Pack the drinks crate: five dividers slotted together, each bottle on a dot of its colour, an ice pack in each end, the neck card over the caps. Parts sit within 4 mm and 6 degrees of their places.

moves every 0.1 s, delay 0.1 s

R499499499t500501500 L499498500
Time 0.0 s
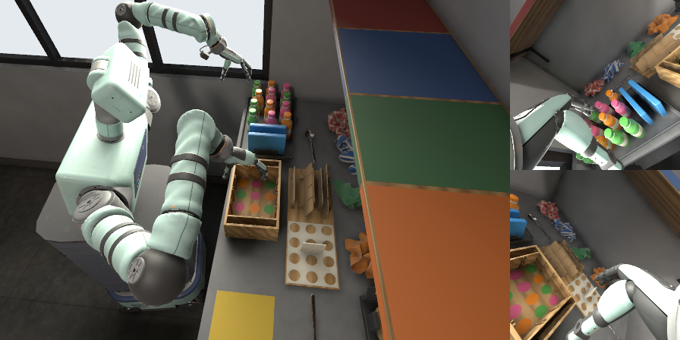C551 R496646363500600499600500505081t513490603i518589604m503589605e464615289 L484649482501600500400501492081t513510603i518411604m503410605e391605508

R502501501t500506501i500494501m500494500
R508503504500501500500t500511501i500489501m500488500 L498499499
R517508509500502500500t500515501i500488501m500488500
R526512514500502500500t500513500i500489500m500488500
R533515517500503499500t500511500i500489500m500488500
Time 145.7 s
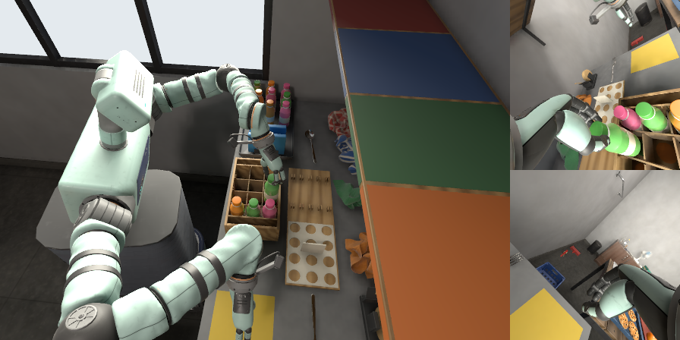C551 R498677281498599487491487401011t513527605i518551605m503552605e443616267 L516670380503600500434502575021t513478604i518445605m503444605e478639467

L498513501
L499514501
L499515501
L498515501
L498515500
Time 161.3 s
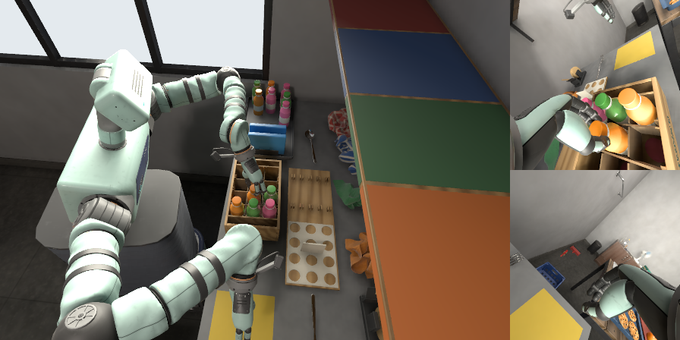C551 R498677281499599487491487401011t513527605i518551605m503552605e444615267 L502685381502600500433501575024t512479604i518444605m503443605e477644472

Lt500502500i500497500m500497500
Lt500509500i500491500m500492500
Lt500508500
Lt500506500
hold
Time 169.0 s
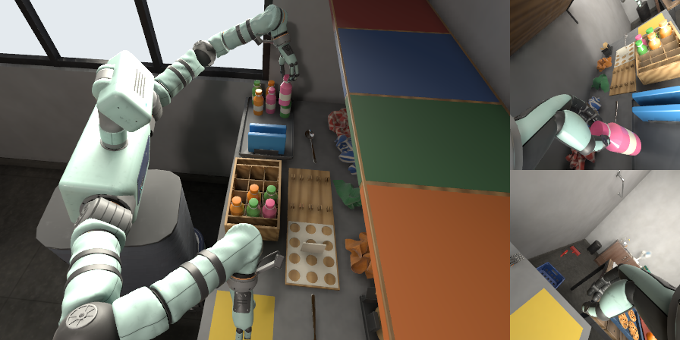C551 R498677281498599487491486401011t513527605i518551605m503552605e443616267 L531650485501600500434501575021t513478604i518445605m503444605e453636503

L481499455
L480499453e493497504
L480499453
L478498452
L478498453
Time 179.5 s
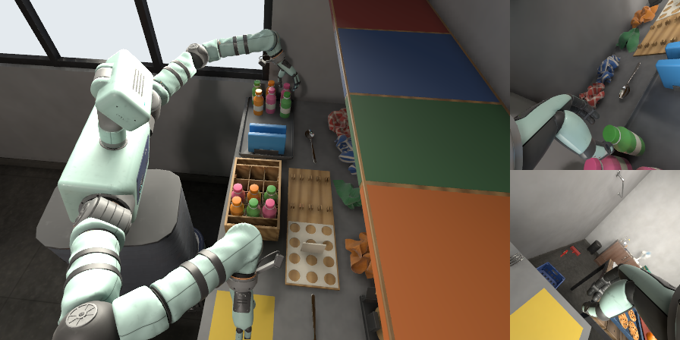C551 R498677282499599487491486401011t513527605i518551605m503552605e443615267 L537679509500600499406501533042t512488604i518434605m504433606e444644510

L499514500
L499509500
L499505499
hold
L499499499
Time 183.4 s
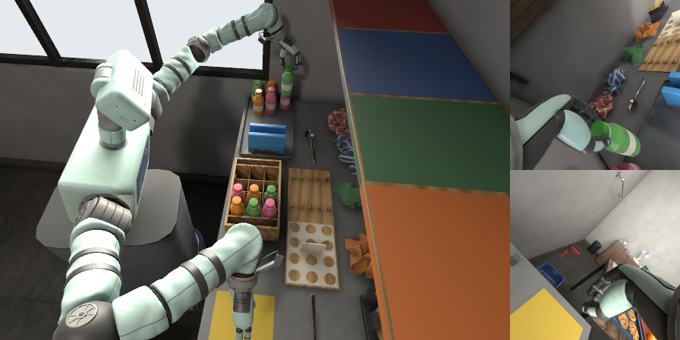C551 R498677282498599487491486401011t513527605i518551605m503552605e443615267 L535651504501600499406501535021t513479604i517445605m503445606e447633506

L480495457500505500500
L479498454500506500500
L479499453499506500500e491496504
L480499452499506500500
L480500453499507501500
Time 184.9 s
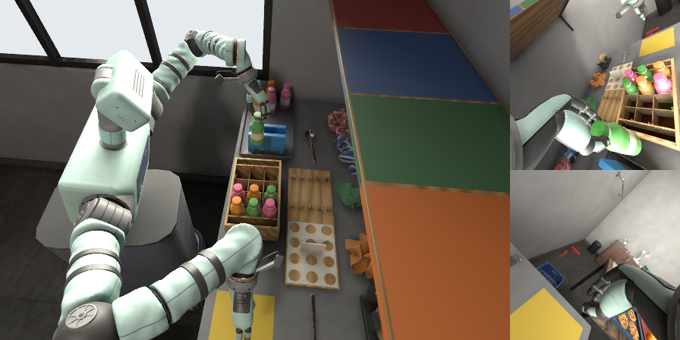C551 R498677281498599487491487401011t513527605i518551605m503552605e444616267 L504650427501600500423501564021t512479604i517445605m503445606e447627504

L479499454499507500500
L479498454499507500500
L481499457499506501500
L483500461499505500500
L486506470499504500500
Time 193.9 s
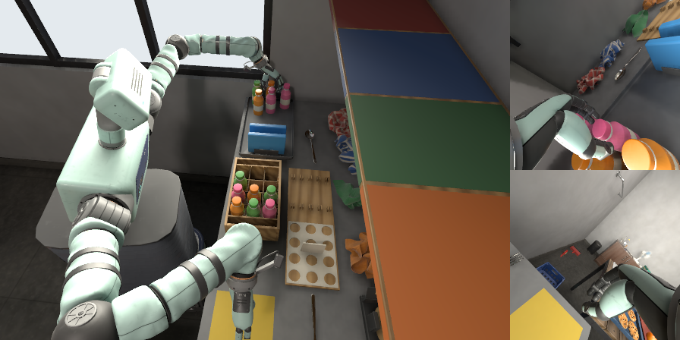C551 R498677282499599487491486401011t513527605i518551605m503552605e444615267 L521685517501600500401501517043t513488604i518433605m504433605e425637517

hold
hold
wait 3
L499498498
hold
hold
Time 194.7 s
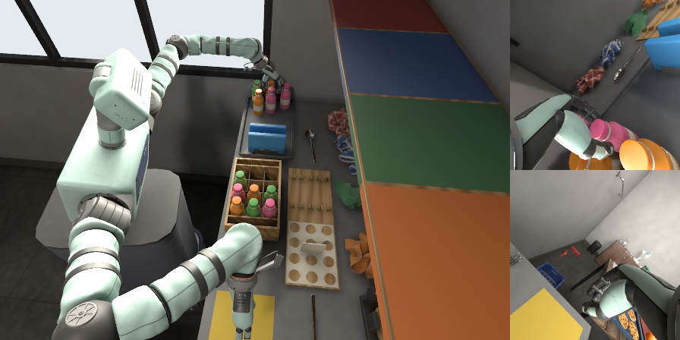C551 R498677282498599487491486401011t513527605i518551605m503552605e444615267 L521686516501600500401501517043t513488604i518433605m504433605e425637517

hold
Lt500495500i500505500m500504500
hold
Lt500495500m500504500
Lt500495500i500505500m500504500
Lt500496500i500504500m500504500
Lt500496500i500504500m500504500
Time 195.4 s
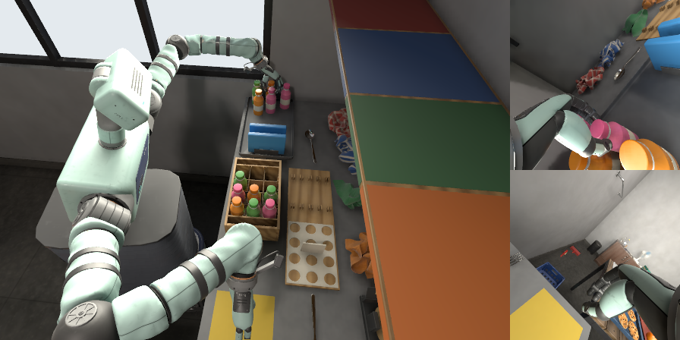C551 R498677282498599487491486401011t513527605i518551605m503552605e444615267 L521686516501600500401501517033t513483605i517439605m504437605e425637517

Lt500496500i500504500m500504500
Lt500496500i500504500m500504500
Lt499500500i500499500m500504500
Lt500501500i500499500m500504501
Lt500495499i500504499m499500500
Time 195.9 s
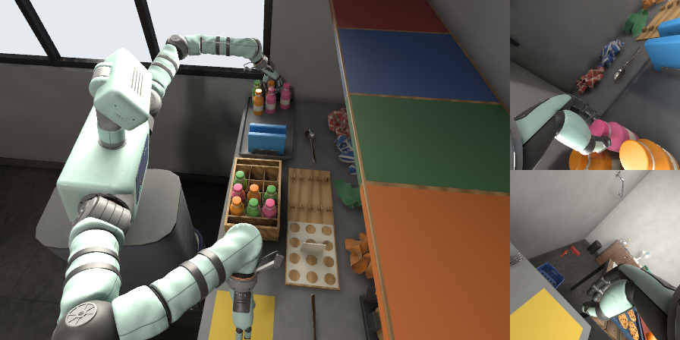C551 R498677282498599487491486401011t513527605i518551605m503552605e444615267 L521686516502600500401502517025t513480605i518442606m504443605e425637517

Lt501487497i500509498m500502499
hold
Lt501487497i500508498m500503499
Lt501486497i499509498m500503499
L499496499t501486496i499510497m500504498
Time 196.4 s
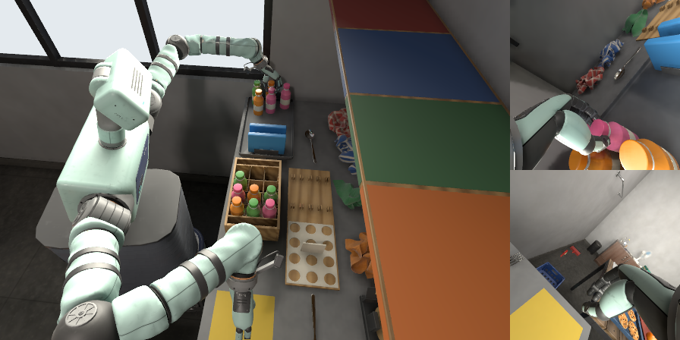C551 R498677282498599487491486401011t513527605i518551605m503552605e444615267 L521686516501600500401501517023t513478604i518443605m503443605e425637517

L499493499t501485496
L499486499i500511497
L498476500
L498467499t502485496m501505499
L499460498t502483495i499512497
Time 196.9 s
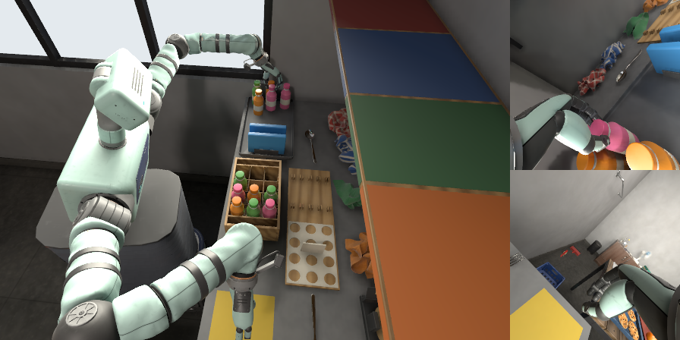C551 R498677282498599487491486401011t513527605i518551605m503552605e444615267 L521680516501600500401501517022t512478604i518443605m503444605e425636517

L499458499t502481494i499513496m500506498
L498458499
L498460498
L498462493500501500500
L497470483500503500500
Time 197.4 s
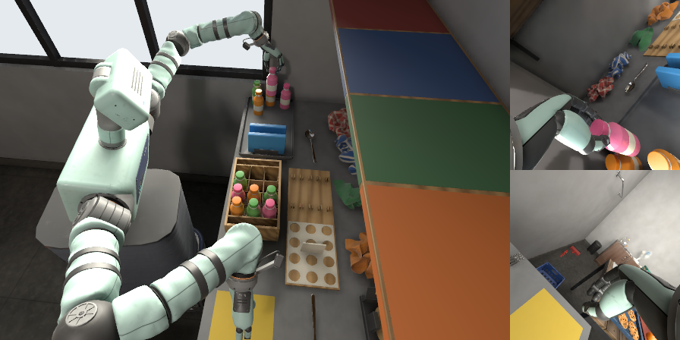C551 R498677282498599487491486401011t513527605i518551605m503552605e444615267 L520659516502600500401502517021t512478604i518444605m503444605e427633515

L495481470500504500500
L494490460500506500500
L493495454500508500500e500495498
L491498451500508500500
L490499450500508500500
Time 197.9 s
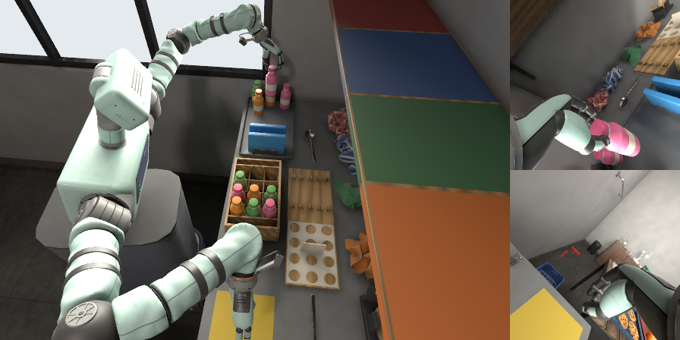C551 R498677282498599487491486401011t513527605i518551605m503552605e444615267 L518650499502600500404501526021t512478604i518444605m503444605e427630514

L491498450499508500500
L491497449499508501500
L492497449499509501500
L493497448499509500500
L493498449499508500500
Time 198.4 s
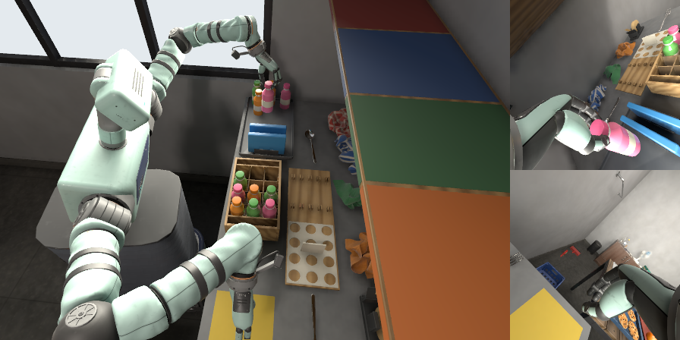C551 R498677282498599487491486401011t513527605i518551605m503552605e444615267 L514650468501600500409501542021t512478604i518444605m503444605e433629512

L491498451500508500500
L490498451500508500500
L490498451499508500500
L491498451499508500500e524496484
L491498451499508500500
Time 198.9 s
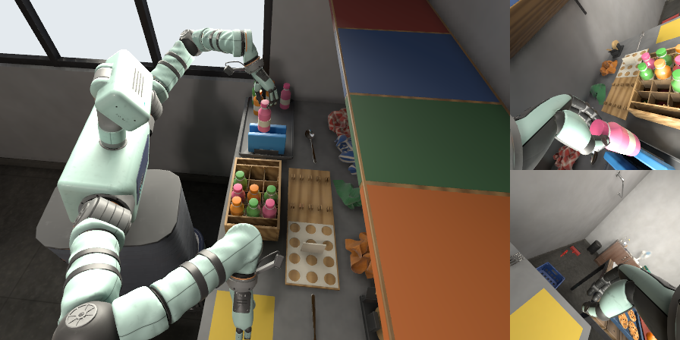C551 R498677281498599487491486401011t513527605i518551605m503552605e444615267 L510650443501600500416501554021t512477604i518444605m503444605e443628507

L491498450499508500500
L491498450499508500500t503482494i499513496m501506498
L491499451500508500500
L491499451500509499500
L491501454499508499500
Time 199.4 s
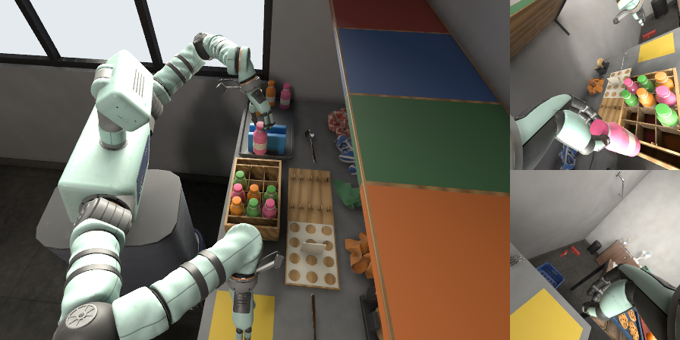C551 R498677281498599487491486401011t513527605i518551605m503552605e443616267 L506650415500600500425500566021t513477604i518444605m503444605e458625494

L492504459499507500500
L494509470499505500500
L496515483499503500500
L498519493
L499520499
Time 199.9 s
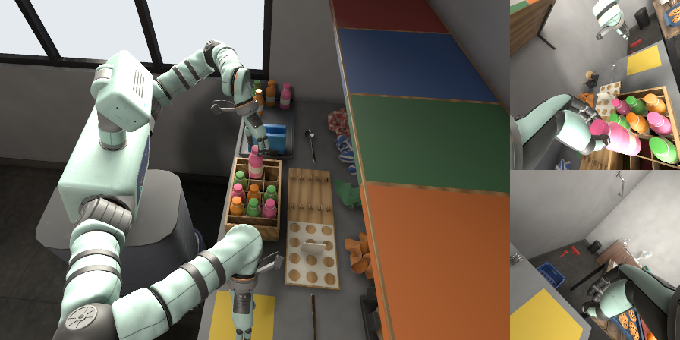C551 R498677281498599487491487401011t513527605i518551605m503552605e443616267 L504655395501600500433501575021t513477604i518444605m503444605e468626482

L498517501
L498512501
L499506501
hold
hold
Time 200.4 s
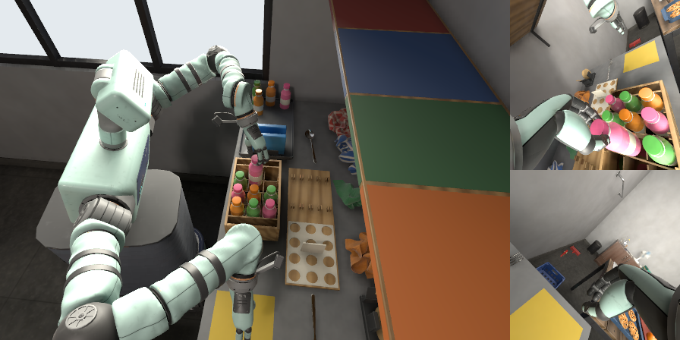C551 R498677281498599487491487401011t513527605i518551605m503552605e443616267 L503664394501600499434501575021t513477604i518444605m503444605e469631483

hold
hold
hold
L499498502
hold
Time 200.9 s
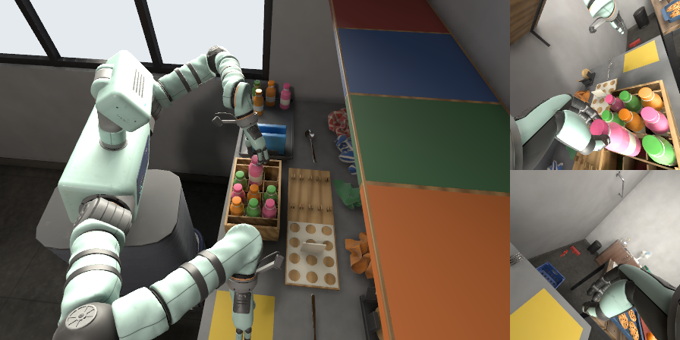C551 R498677281498599487491487401011t513527605i518551605m503552605e443616267 L503664394501600499434501575021t513477604i518444605m503444605e469631483

L498498502
hold
hold
L499499500
hold
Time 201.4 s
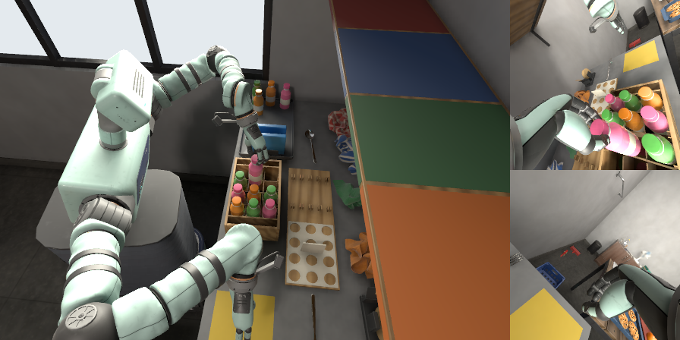C551 R498677281498599487491487401011t513527605i518551605m503552605e443616267 L503664395501600499434501575021t513477604i518444605m503444605e468631484

L500501500499500499500
L500503499499501499500
L499505500
L499508500
L499509501
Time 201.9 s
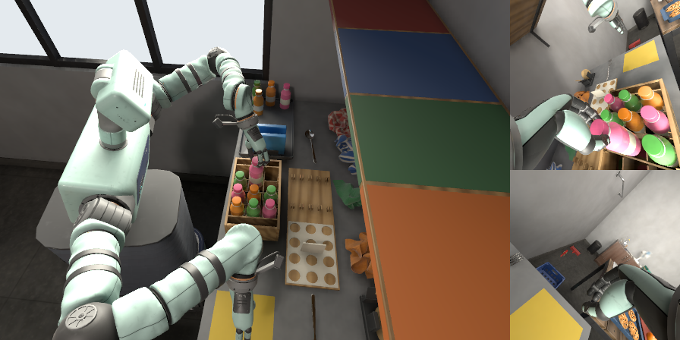C551 R498677281498599487491487401011t513527605i518551605m503552605e443616267 L504666394501600498434502575021t513477604i518444605m503444605e469632484

L499510501
L499512501
L499514500
L499514500
L499514501
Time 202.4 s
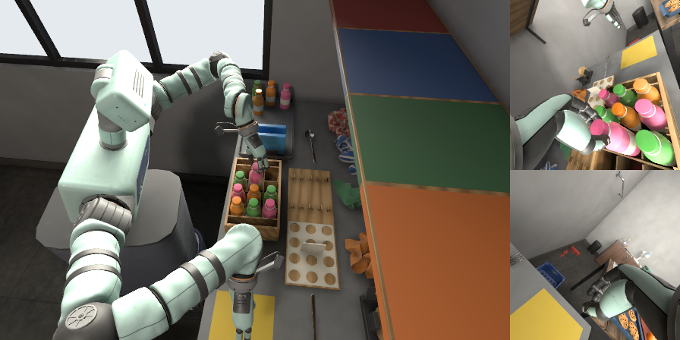C551 R498677281498599487491487401011t513527605i518551605m503552605e443616267 L504675394501600498434502575021t513477604i518444605m503444605e470638484

L499514501
L499514501
L498512500
L498509500
L499505500
